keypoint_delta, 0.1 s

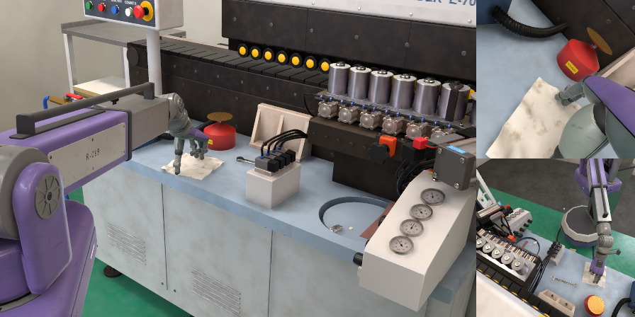R -131 621 1341, 0 100 0, 47 0 88, 93, tips 14 -12 121, 24 101 120, 6 104 122, -8 31 77, -18 31 69. Camera 669, 1 41 91, 100 -2 0

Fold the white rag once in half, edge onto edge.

R496503497496501503504499498t502496499i500500500m500500500r500500501l500500501
